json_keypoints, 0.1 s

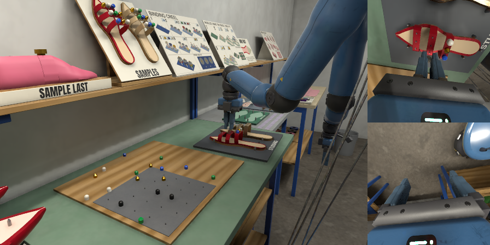R 102 -539 679, 0 0 -100, 0 100 0, 94. L 477 -107 916, 0 0 -100, -100 -3 0, 12. Base. Camera 82 894 1243, 51 -81 -28, -85 -53 0
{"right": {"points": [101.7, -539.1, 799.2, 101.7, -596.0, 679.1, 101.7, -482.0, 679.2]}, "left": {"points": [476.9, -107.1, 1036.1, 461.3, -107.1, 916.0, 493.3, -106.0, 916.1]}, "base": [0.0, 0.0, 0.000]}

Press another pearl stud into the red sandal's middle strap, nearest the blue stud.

{"right": {"points": [101.5, -538.7, 799.6, 101.5, -595.7, 679.6, 101.5, -481.7, 679.6]}, "left": {"points": [476.1, -110.5, 1027.8, 466.5, -111.1, 907.8, 486.5, -110.4, 907.8]}, "base": [0.0, 0.1, 0.000]}
